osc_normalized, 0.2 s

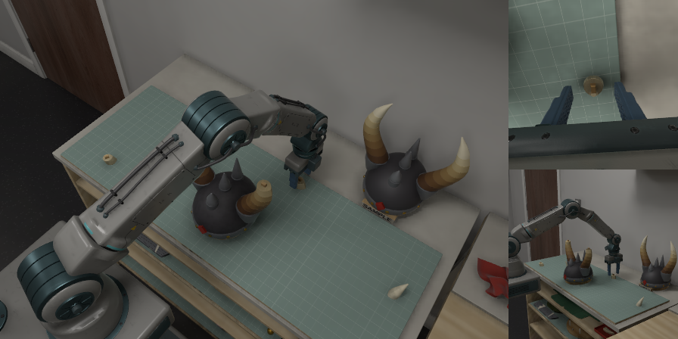R 675 -133 49, 0 -1 -100, 100 -7 0, 55. Base. Camera 9 -441 1042, 49 34 -80, 59 -80 2

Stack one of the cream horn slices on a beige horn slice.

[0.000, 0.000, -0.079, 0.000, 0.000, 0.000, 0.12, 0.000, 0.000, 0.000]
